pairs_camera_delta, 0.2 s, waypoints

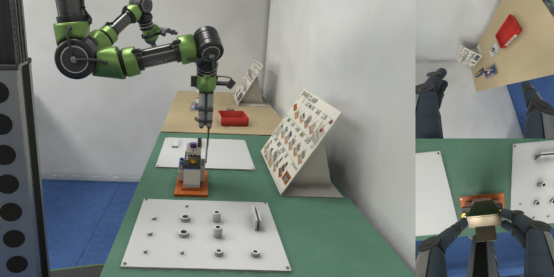R -7 -55 1149, -3 97 25, 1 25 -97, 55, tips 0 -37 146, 12 35 147, -12 36 146. L -186 -424 1755, 53 31 79, -35 93 -13, 126, tips 0 75 145, 12 -74 147, -12 -74 147. Base. Camera 1282, 4 -96 -28

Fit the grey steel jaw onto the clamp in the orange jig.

R: position x=-2 y=+0 z=+7 rotation rx=+0.4 ry=+0.0 rz=+0.0 grip=-15 thumb thumb_x=+0 thumb_y=+10 thumb_z=-1 index index_x=+0 index_y=-12 index_z=-2 middle middle_x=+0 middle_y=-5 middle_z=-1 | L: position x=+0 y=+0 z=+0 rotation rx=+0.1 ry=+0.0 rz=+0.0 | base forward=+0 left=+0 turn_left=+0.0
